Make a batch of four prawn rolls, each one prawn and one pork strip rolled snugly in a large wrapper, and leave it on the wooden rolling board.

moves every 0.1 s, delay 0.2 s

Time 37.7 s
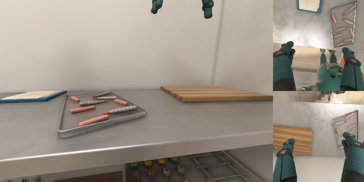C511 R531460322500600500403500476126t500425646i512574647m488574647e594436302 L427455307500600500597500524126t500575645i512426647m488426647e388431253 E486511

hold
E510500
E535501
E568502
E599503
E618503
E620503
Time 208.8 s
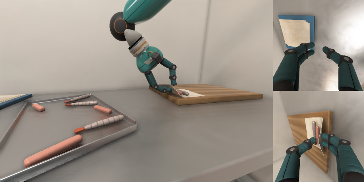C512 R529515340567573514429568484013t500484645i512515646m488515647e549431311 L392506295492597523529524407021t500520645i512482647m488482647e366451213 E482512

R503498500t500496500i500504500m500504500
R505496501t500494500i500505500m500505500
R505496501t500495500i500505500
R504497501
R503497501
R503497501
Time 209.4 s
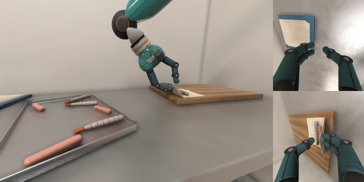C512 R531514340567573514429568484023t500479645i512519646m488519647e551430311 L392506295492597523529524407021t500520645i512482647m488482647e366451213 E482512

R504498500
R504498500
R503499501500500501500
R503499501
R504499501499500501500
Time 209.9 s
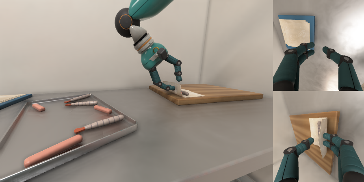C512 R532513341567573514429568484024t500479645i512520647m488520647e552429311 L392506295492597523529524407021t500520645i512482647m488482647e366451213 E482512

R504499501499500502500
R504500501
R504500502500500501500e509503501
R504501502500500502500
R505501501500500502500e512505502
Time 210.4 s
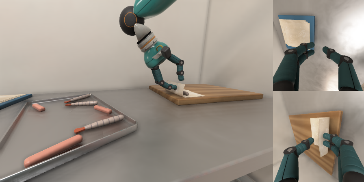C512 R535512341564575514427566484024t500479645i512520647m488520647e557429311 L392506295492597523529524407021t500520645i512482647m488482647e366451213 E482512

R505500501499500502500
R505501500499500503500
R504501500
R502501501500500502500
R501501501
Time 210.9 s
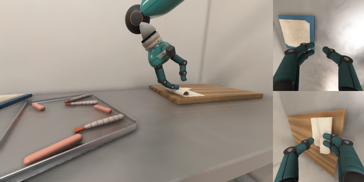C512 R537512342561578513424562483024t500479645i512520647m488520647e563430311 L392506295492597523529524407021t500520645i512482647m488482647e366451213 E482512

R501500500
hold
hold
hold
R497503500t500505500i500495500m500495500
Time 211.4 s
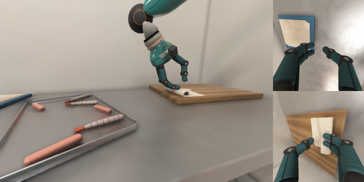C512 R538512342560579513423561483024t500479645i512520647m488520647e564430311 L392506295492597523529524407021t500520645i512482647m488482647e366451213 E482512

R494505499
R496504499499500502500t500505500m500495500
R499501500499500505500t500505500i500495500m500496500
R501500500499500507500t500506498i500496499m500495499
R502500500498500509500t500502500i500498500m500498500
